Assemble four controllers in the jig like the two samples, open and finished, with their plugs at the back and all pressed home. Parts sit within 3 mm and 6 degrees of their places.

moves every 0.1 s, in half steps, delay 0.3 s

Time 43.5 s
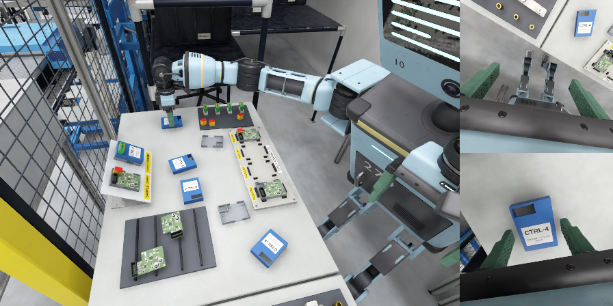C545 R441648447500600500524500403073e518596448 L570581295500600500451500587110e607556234

hold
hold
hold
R500498500
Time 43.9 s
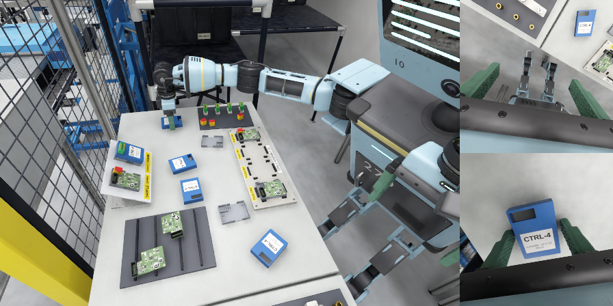C545 R441651447500600500524500403061e518597448 L570581295500600500451500587110e607556234

R502488500
R506472499500496500500
R518446497500482500500
R531430492500462500500
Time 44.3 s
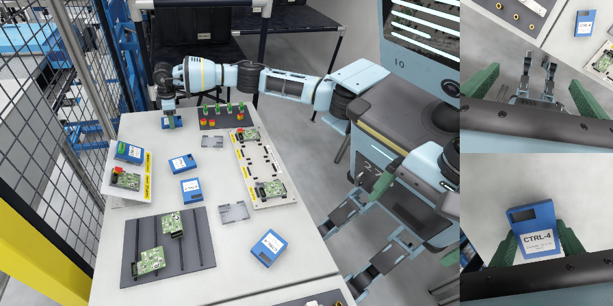C545 R441650447500600500524500403059e518596449 L570581295500600500450500587110e607556234

R552444486500438500500
R570470481500420498500
R582488479500410498500
R587496476500402498500
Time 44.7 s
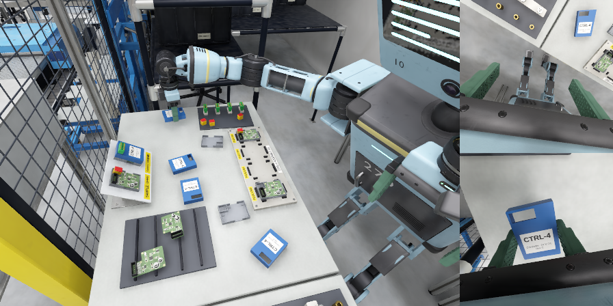C545 R447638446499600500550501413059e524593457 L570581295500600500451500587110e607556234

R589502475500400498500
R587502476500398498500
R587502476499398496500
R587502476499400496500
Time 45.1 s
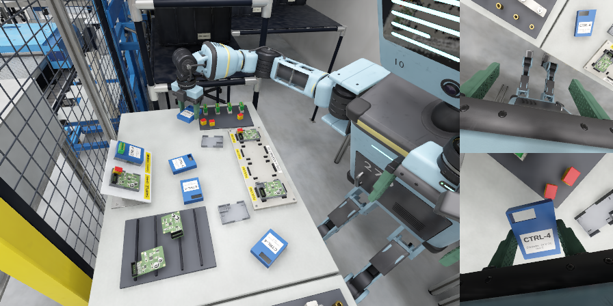C545 R466637441499600501594501467059e537591471 L570581295500600500451500587110e607556234

R587500476498400498500
R587500476498398498500e554488529
R587500476500398498500e551490523
R585500476500400498500e551490521
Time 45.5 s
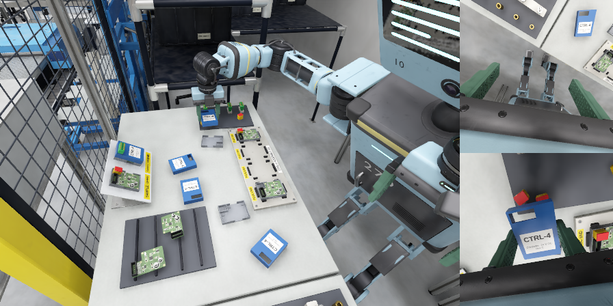C545 R485637436499600500591501541059e549587479 L570581295500600500450500587110e607556234

R587502476500400498500e550492519
R585502476500400498500
R576502480500408498500
R566506484500422498500
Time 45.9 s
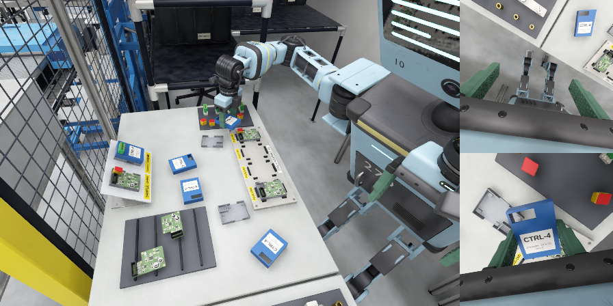C545 R504637432499600500538500592059e561585484 L570581295500600500450500587110e607556234

R545512488500448498500
R525518493500474500500
R510516498500490500500
R502512500
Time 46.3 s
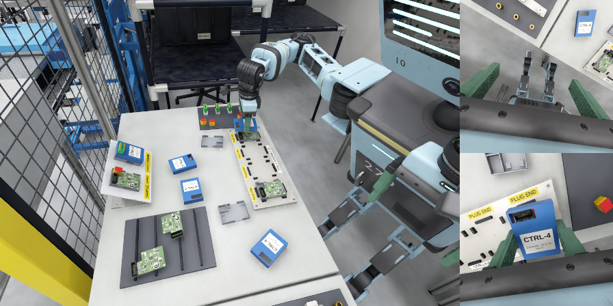C545 R518638428500600500482500598059e569583486 L570581295500600500451500587110e607556234

hold
hold
hold
R498506500
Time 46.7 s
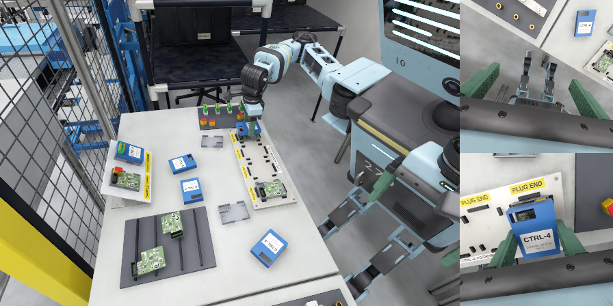C545 R519641428500600500478500597059e569582486 L570581295500600500450500587110e607556234

R498510500
R500512498
R502510498
R502510500
R502512500
